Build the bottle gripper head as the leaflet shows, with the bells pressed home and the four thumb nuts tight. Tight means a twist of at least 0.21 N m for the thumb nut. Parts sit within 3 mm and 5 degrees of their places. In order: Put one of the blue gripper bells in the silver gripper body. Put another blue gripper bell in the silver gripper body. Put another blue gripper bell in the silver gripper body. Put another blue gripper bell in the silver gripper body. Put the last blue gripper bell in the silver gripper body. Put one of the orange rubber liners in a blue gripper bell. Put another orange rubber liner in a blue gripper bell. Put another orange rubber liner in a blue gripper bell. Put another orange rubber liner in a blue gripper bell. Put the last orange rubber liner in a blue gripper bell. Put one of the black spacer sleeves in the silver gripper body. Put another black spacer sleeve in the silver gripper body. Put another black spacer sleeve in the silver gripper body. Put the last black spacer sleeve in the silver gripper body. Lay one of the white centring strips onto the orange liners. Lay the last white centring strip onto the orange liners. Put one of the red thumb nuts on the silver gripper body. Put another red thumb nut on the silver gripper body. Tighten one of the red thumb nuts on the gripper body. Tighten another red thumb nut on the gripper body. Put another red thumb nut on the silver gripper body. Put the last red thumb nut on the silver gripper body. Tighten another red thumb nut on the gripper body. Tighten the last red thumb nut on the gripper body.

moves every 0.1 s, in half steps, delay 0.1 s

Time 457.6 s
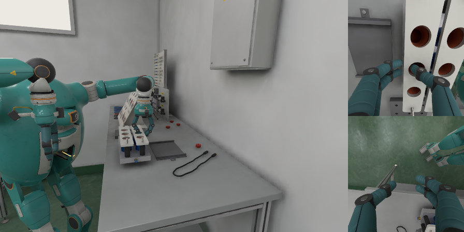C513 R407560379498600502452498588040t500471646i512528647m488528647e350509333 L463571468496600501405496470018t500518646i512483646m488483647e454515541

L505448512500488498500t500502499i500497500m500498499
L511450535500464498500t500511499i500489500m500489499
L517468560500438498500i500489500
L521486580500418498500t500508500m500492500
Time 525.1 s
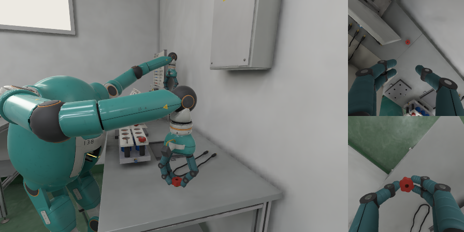C513 R504575368497600502411496546022t500480645i512518646m488519646e434529350 L495527610496600501586503450040t500529645i512473646m488472646e433499584

L503502511500498500500e509490490
L501504513500498502500e507484487
L501504515500498502500e506480483
L503502513500498500500e507476481
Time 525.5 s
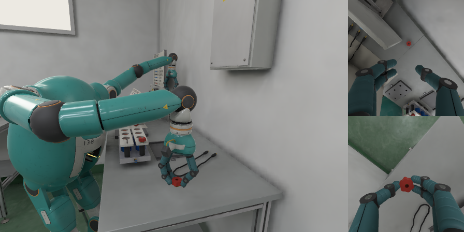C513 R504575368497600502411496546022t500480645i512518646m488519646e434529350 L495528612496600501587504451040t500529645i512473646m488472646e435497582

L505500512500498498500e509478480
L503498513502496499500
L503500515
L503500513500498500500
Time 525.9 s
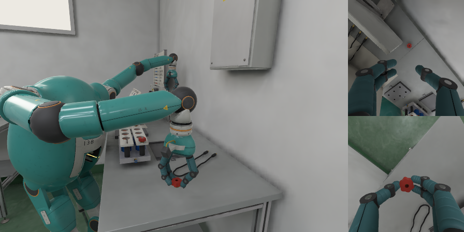C513 R504576368496600502411496546022t500480645i512518646m488519646e434529350 L496528615496600501588504453040t500529645i512473646m488472646e437493578

L503514511500498500500
L503546511500498500500
L503570511e476530533
L503576511i500496501e475524529
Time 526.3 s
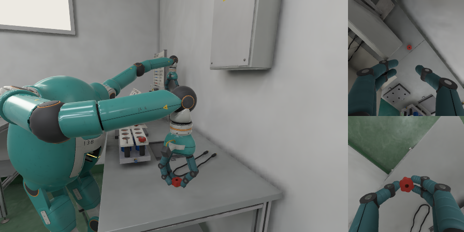C513 R504576367497600503411496546022t500480645i512518646m488519646e434529349 L497535616496600502589504454038t500529645i512476645m488472646e437496580

L503572511i500495502e479510518
L504562507e486498505
L502568507
L504590507
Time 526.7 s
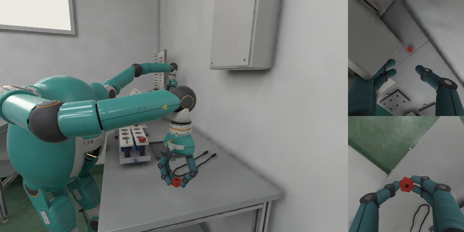C513 R504576368497600502411496546022t500480645i512518646m488519646e434529350 L496546617496600502590505456041t500529645i512469647m488472646e434496582

L504612509
L502618509i500503500
L500614508
L500598508i500504500
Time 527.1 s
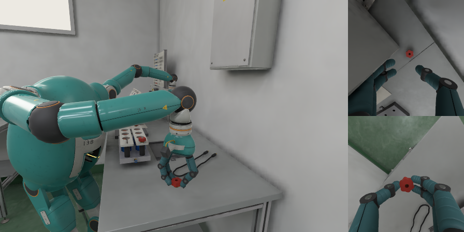C513 R504576368497600502411496546022t500480645i512518646m488519646e434529349 L497568617496600503590505456041t500529645i512470647m488472646e433497583

L502576509
L502544509i500503500
hold
hold
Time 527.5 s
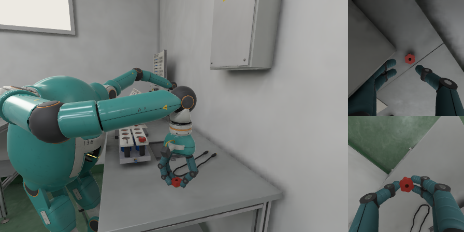C513 R504576368497600502411496546022t500480645i512518646m488519646e434529350 L497581617496600503590505456040t500529645i512471647m488472646e434503585

L502506507496502501500
L505506505498490501500i500503499
L506506501498476501500
L507508498498468501500
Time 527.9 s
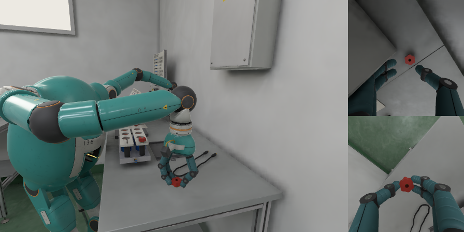C513 R504576368497600502411496546022t500480645i512518646m488519646e434529350 L497581617496600503594505466039t500529645i512473646m488472646e434504585

L505506497500468502500
L505506497502466500500i500499500
L506506499504466501500i500498500
L506510501502466500500
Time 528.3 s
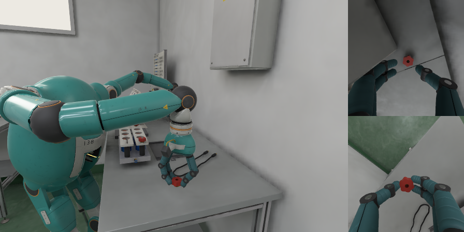C513 R504576368497600502411496546022t500480645i512518646m488519646e434529350 L498582617494600502599506488039t500529645i512474646m488472646e435507586

L508510502502468500500
L506506501502480500500
hold
hold
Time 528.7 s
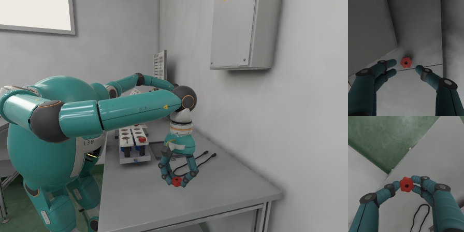C513 R504576368497600502411496546022t500480645i512518646m488519646e434529350 L499584617493600502600507507040t500529645i512472646m488472646e436511587

hold
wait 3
Le502492499
hold
hold
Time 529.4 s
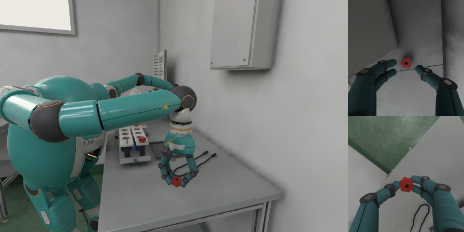C513 R504576368497600502411496546022t500480645i512518646m488519646e434529350 L499584617493600502600507506040t500529645i512472646m488472646e436511587

Rt500515494i500488496m500488496
hold
Le503490497
hold
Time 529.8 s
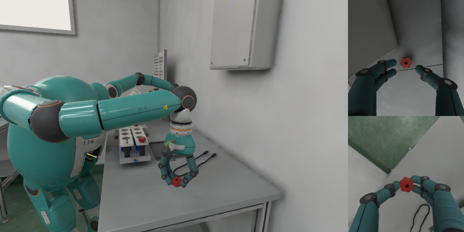C513 R504576368497600502411496546021t500480645i512518646m488519646e434529350 L499584617493600503600507506040t500529645i512472646m488472646e436510587

L500498498
hold
L500500502
hold
